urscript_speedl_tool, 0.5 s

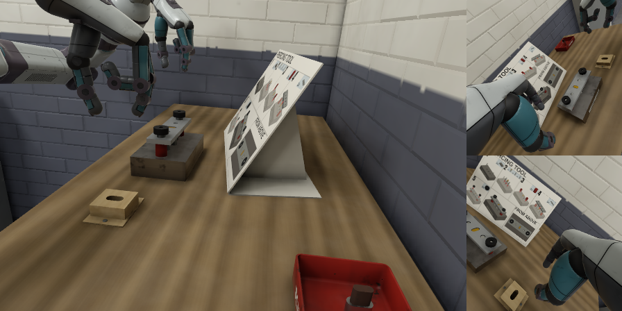R -168 115 483, 0 100 0, 99 0 14, 24, tips 21 27 153, 22 88 155, 9 54 92. L -153 92 904, 0 100 1, -79 0 62, 35, tips 21 -20 153, 21 -96 154, 9 -54 93. Base. Camera 308, 2 36 93, 100 -7 0

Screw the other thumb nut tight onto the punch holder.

halt
